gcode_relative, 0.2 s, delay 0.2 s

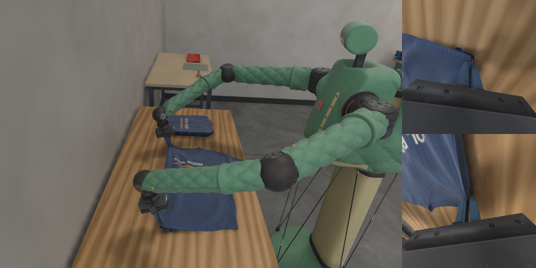R 904 -274 46, -28 0 -96, 96 -1 -28, 5. L 908 335 44, -29 0 -96, 96 -1 -29, 4. Base. Camera 835 1176 910, -7 -88 -47, -100 5 6

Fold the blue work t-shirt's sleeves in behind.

T1 G91 G1 X12.4 Y-0.2 Z-4.4 A0.4 B0.4 C0.0 S0.0
T2 G91 G1 X12.2 Y-0.1 Z-4.1 A-0.1 B0.5 C0.2 S0.0
